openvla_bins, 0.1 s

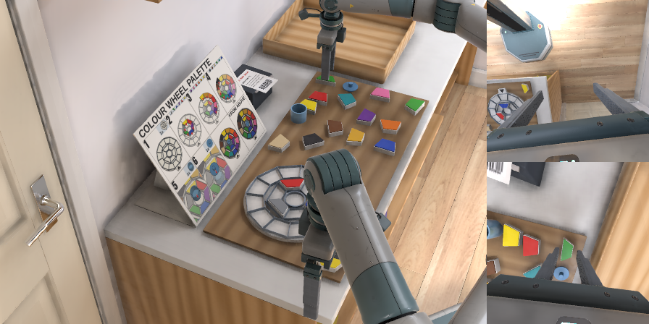R 265 -287 2123, 3 73 68, 35 -65 68, 44. L 140 209 1188, 3 73 68, -38 64 -67, 128. Base. Camera 1302, -3 -73 -68

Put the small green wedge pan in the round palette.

128 131 131 128 128 128 88 128 128 128 128 128 128 255 128 128 128
